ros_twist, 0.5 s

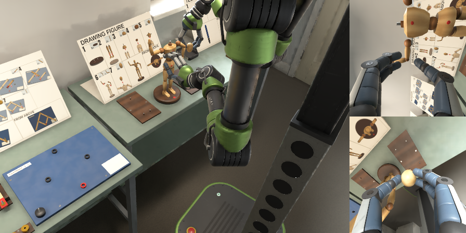R 522 -272 216, 1 0 -100, -65 -76 -1, 22, tips 0 -19 144, 12 18 146, -12 20 146. L 479 -44 266, 97 -23 8, 10 8 -99, 25, tips 0 22 146, 12 -21 146, -12 -21 147. Base. Camera -132 820 990, 39 -60 -70, -81 -59 6

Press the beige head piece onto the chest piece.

right_twist: {linear: {x: 0.068, y: 0.073, z: 0.202}, angular: {x: 0.00, y: 0.00, z: 0.00}}
right_gripper: {position: 0.007}
right_thumb: {thumb_x: 0.000, thumb_y: 0.000, thumb_z: 0.000}
right_index: {index_x: 0.000, index_y: 0.000, index_z: 0.000}
right_middle: {middle_x: 0.000, middle_y: 0.000, middle_z: 0.000}
left_twist: {linear: {x: -0.036, y: 0.032, z: 0.001}, angular: {x: -0.01, y: 0.00, z: -0.41}}
left_gripper: {position: 0.025}
left_thumb: {thumb_x: 0.000, thumb_y: 0.000, thumb_z: 0.000}
left_index: {index_x: 0.000, index_y: 0.000, index_z: 0.000}
left_middle: {middle_x: 0.000, middle_y: 0.000, middle_z: 0.000}
cmd_vel: {linear: {x: 0.000, y: 0.000}, angular: {z: 0.000}}
